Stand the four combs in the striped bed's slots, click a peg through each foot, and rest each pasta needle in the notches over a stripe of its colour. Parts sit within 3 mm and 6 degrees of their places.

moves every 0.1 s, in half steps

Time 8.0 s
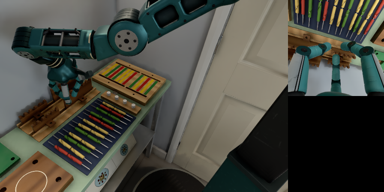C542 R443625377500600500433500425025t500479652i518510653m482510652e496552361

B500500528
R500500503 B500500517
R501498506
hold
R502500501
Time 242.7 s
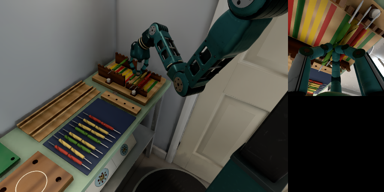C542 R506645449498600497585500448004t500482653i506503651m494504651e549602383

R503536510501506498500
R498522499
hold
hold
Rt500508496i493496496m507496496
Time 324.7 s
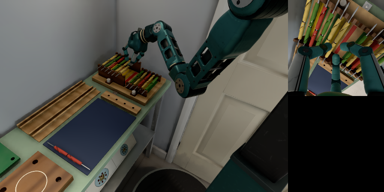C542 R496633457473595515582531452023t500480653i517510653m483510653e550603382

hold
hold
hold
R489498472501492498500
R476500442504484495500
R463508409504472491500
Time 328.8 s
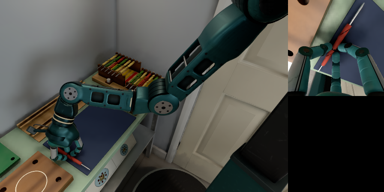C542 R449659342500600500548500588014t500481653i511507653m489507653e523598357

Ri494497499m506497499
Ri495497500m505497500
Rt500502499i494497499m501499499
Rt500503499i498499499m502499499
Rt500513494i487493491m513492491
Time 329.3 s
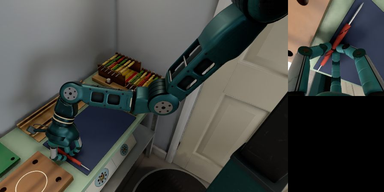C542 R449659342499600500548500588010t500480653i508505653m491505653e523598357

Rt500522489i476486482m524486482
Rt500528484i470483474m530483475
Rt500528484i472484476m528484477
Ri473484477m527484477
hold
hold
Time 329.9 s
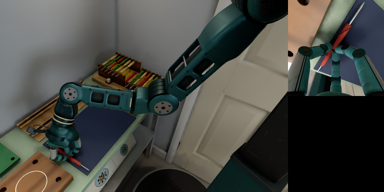C542 R449659342500600500548501588004t500481653i506503651m495503651e523598357

R503500500
R503494500
R502486501
R502478501i472484476
R500470500
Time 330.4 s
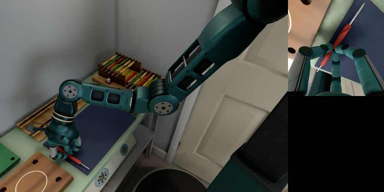C542 R449656342500600500548500588003t500483652i506503651m495503651e524598357

R501466498
R500476500
hold
hold
hold
R506476509502506501500
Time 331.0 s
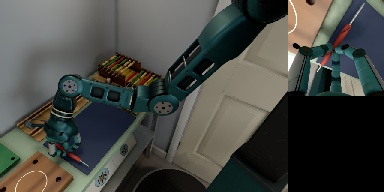C542 R449652342500600500548500588003t500483652i506503651m495503651e524598357

R512452524502512501500
R522430544502522504500
R532426564502530504500
R542436587502538507500
R549454605502542507500
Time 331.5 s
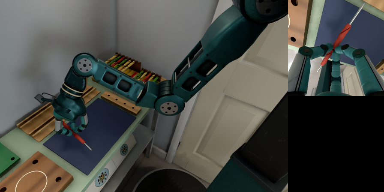C542 R455636355496600502565501576003t500483652i506503651m495503651e531601360

R553474615504546508500
R551488621503548510500
R551500621501550508500
R551502621500550510500
R554502621502550511500
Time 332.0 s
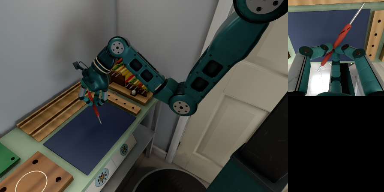C542 R468633385489599505590508543003t500483652i506503651m495503651e544605364

R556502622502552511500
R554500621499552512500
R553500623499550512500
R552500620498548513500
R554502618498548513500
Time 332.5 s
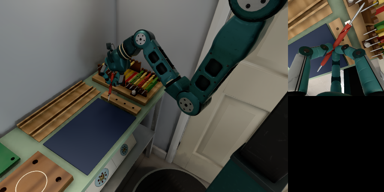C542 R481633416481598509598519500003t500483652i505503651m495503651e552606367

R555504619498548513500t500525485
R555504619496546512500
R553506615496542512500
R548508612497538510500
R541520591498530509500
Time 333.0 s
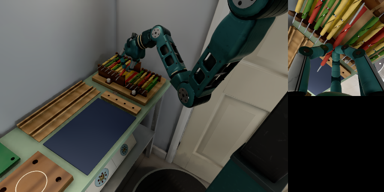C542 R493634442475596513590528466003t500483652i505503651m495503651e552605375

R531532569498522506500
R517538538499512504500
R505536514
R502524501
R501510498501502498500
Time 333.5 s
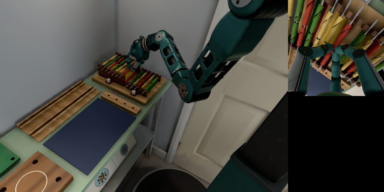C542 R499642455473595515583531454003t500483652i505503651m495503651e553604377

hold
hold
Rt500525486i473484477
Rt500519490i481489485m519489485
Rt500507497i497498496m502499496
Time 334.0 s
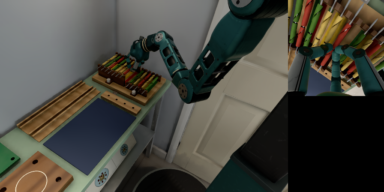C542 R499642455473595515583531453003t500483652i506503651m495503651e553604377

Rt500499500i510506501m490506501
Rt500498501i511506502m489506502
Ri511506502m490506503
Rt500498500
Ri502501501m498501501
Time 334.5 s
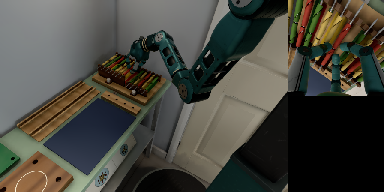C542 R499642455473595515583531453023t500480653i517510652m483510652e553604377

hold
Rt500501500i499500500
Rt500501500
hold
hold
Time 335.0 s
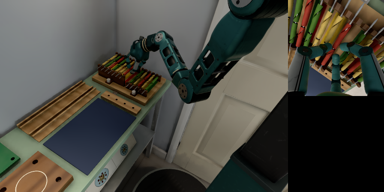C542 R499642455473595515583531453022t500481652i517510652m483510653e553604377

R500496500
R500490500
R503480500
R506472499
R507464498
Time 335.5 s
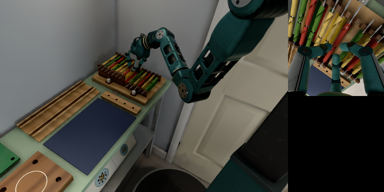C542 R500637454473595516583531453022t500481652i517510652m483510653e553604377

R505462496
R502474497
hold
hold
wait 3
Rt500509500i500500502m501500502
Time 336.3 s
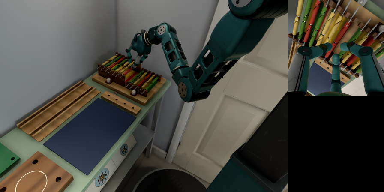C542 R500633454473595515583531453022t500481652i517510652m483510653e553604378

Rt500525498i499499505m503499503
Rt500543490i503502509m502499506
Rt500542485i500500507m501499507
Ri497498503m502499504
Rm499501502
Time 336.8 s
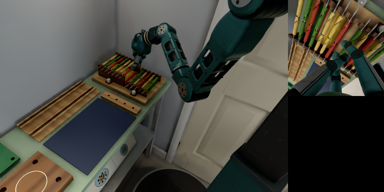C542 R500633454473595515583531453029t500525643i520511662m483510661e553604378

Rt500505496m503498500
Rt500498501i496498497m504498497
Rt500488508i495497485m506496484
Rt500478512i498499466m502499465
Rt500473512i506503458m496502458
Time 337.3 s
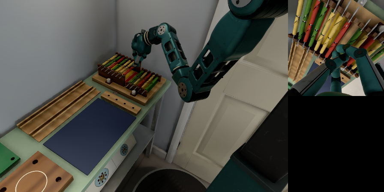C542 R500633454473595515583531453013t500526642i509505652m492505652e553604378

Rt500482507i509505468m491505471
Rt500481510
Rt500489506i503502496m497502491
Rt500494503i501501497m498501495
R499498502501498498500t500496502
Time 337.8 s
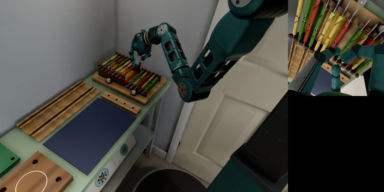C542 R500633454473595515583531453011t500502652i517510615m483510614e553604378

R500494507508492493500t500498500
R501492516515486486500
R501496526524476478500
R499504534530468470500
R497506543537462465500
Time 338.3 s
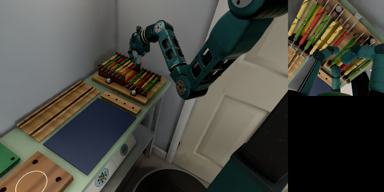C542 R500633459484595527593524472010t500500652i517510612m483510613e551603381

R493506545539460462500
R491504546541456459500
R489502544541454459500
R490500543540454460500
R489500542539454459500
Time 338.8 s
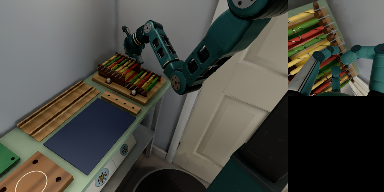C542 R499633470499584554599496509010t500500652i517510612m483510613e546601385

R487498543539454459500
R487498543537454458500
R487498540535454457500
R488500536532454454500
R489502534531454453500
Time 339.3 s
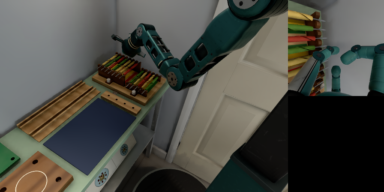C542 R496633482500563578579453538010t500500652i517510612m483510613e543599388

R492502534529452452500
R491502531526452452500
R490502527525452451500
R488500523523452452500
R487502520522450451500
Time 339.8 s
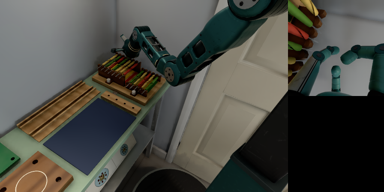C542 R493633490486544589532417546010t500500652i517510612m483510613e540597391

R488502519519450449500
R490502517516450449500
R489504514515450451500
R489504514513450450500
R493502512513450447500
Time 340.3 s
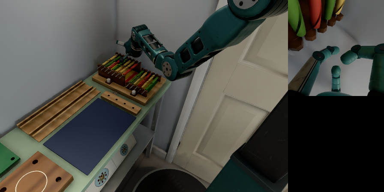C542 R489633495464542583469410531010t500500652i517510612m483510613e538594395

R494502511511450448500
R498502509509450449500
R500502507507450448500
R501500506505452446500
R502502504504452445500
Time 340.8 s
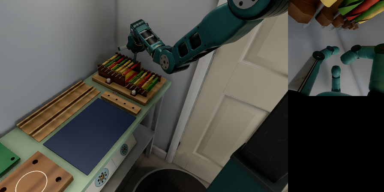C542 R488634496452556568424435500010t500500652i517510612m483510613e536591400

R502502501503450447500
R502504497500450447500
R502504494498450446500
R502502491498452446500
R502502491497450448500
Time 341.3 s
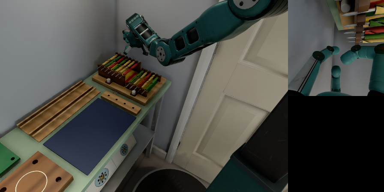C542 R489636495459578547411476462010t500500652i517510612m483510613e532586405

R501502488495450446500
R502500487495452446500
R504498488494452448500
R506500489495456451500
R506500492495462456500
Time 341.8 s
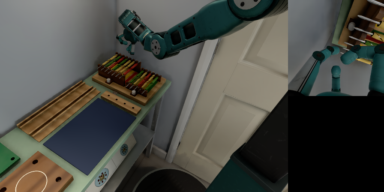C542 R491636492482594530432511427010t500500652i517510612m483510613e526581407

R505506494495470466500
R502508497498478476500
R501508498500488487500
hold
hold
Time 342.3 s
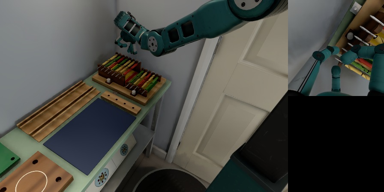C542 R492638491496596527448521417010t500500652i517510612m483510613e524579408

hold
R503514500
R503524500
R502526497
R496518495
R494510491
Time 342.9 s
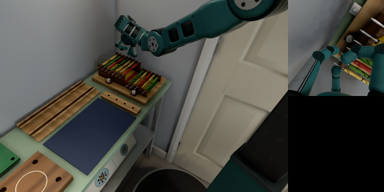C542 R492642490496596527448520417010t500500652i517510612m483510613e524579408

R494504491
R496500495
R498498496
hold
R500500500
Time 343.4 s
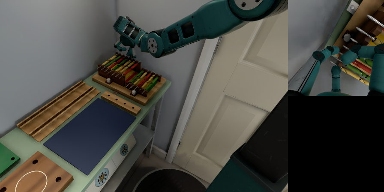C542 R491642489496596527448521417009t500500652i517510612m483510613e524580407

R502500504
R504496508
R505488506
R505482504
R502478504
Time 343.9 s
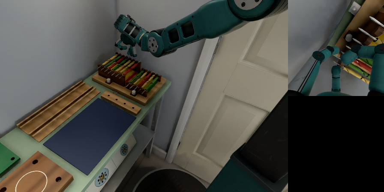C542 R492640490496596527448521417009t500500652i517510612m483510613e524580407

R499478504
hold
hold
R500500500
hold
R503496500
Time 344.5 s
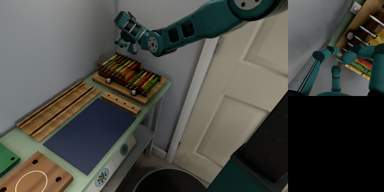C542 R492638491496596527448520417009t500500652i517510612m483510613e524579408

R513488492
R526480485
R550486470
R566496462
R559514465
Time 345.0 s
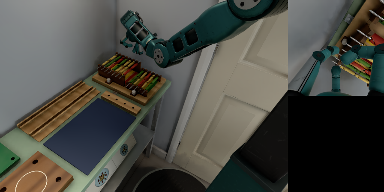C542 R501635486495596527448521417009t500500652i517510612m483510613e531588401

R538522479
R517518490
hold
hold
hold
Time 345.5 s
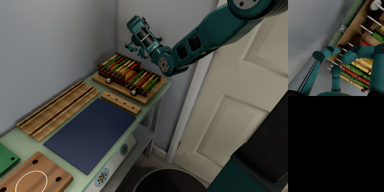C542 R506638483496596527448521417009t500500652i517510612m483510613e535592397

R502512497
R504524495
R502528494
R499520494
R496510492
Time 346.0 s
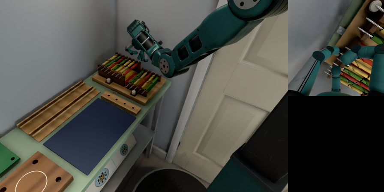C542 R506642482496596527448520417009t500500652i517510612m483510613e536593396

R496502492
R496498495
R498500496
hold
R500500500
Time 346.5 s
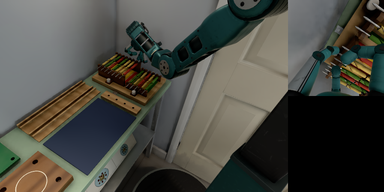C542 R506643480496596527448521417009t500500652i517510612m483510613e535593395

R502500504
R502498507
R502490507
R504482505
R502476504
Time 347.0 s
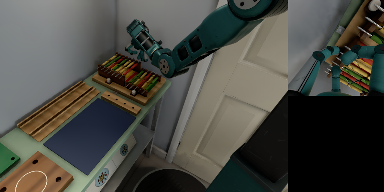C542 R506641482496596527448521417009t500500652i517510612m483510613e535593396

R499476504
R499484504
hold
R500500500
hold
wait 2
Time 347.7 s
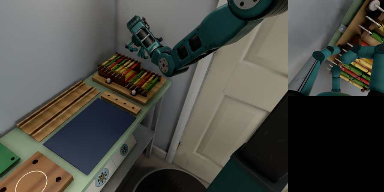C542 R506638482496596527448521417009t500500652i517510612m483510613e535592397

R509492494498500499500
R522486487498500496500
R542492474496500495500
R561506463494500491500
R575518454492500487500
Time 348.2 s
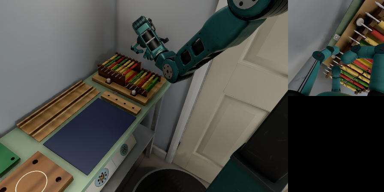C542 R516637476500597524449521416009t500500652i517510612m483510613e539596393

R582524451491500486500
R578526453492500487500
R566526462494500488500
R548528473494500491500
R528526486
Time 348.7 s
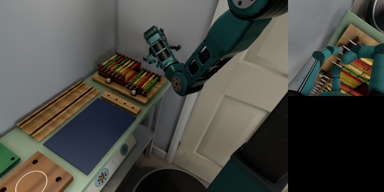C542 R533644467510598518451521415009t500500652i517510612m483510613e547602384

R512518494
hold
hold
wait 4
R499500502
hold
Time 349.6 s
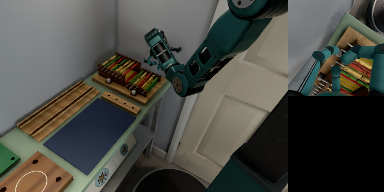C542 R533645466510598518451520415009t500500652i517510612m483510613e548602383

hold
hold
R503512500
R503522500
R501524498
R498518499501502498500
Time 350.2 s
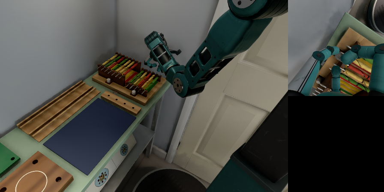C542 R534649466510598518451521415009t500500652i517510612m483510613e548602382

R496510495
R496504492500500500500
R496500492
hold
hold
